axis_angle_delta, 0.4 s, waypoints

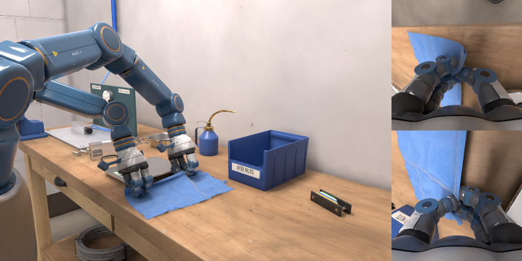R 474 -476 30, -32 -27 -91, 64 64 -42, 0, tips 0 -8 110, 16 8 113, -16 8 113. L 344 -349 25, -28 -32 -91, 64 64 -42, 0, tips 0 7 111, 17 -6 114, -18 -7 114. Camera -481 -541 385, 97 4 -23, 4 -100 0

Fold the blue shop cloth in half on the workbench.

right position: -0.6 -0.7 1.8; rotation: -0.12 -0.99 0.00 1.4; gripper: 0.0; thumb: 0.0 0.3 -0.2; index: -0.1 -0.3 -0.2; middle: 0.1 -0.3 -0.1
left position: -0.6 -0.6 1.8; rotation: -0.41 -0.40 -0.82 0.5; thumb: 0.0 -0.5 -0.4; index: -0.2 0.5 -0.3; middle: 0.2 0.5 -0.4
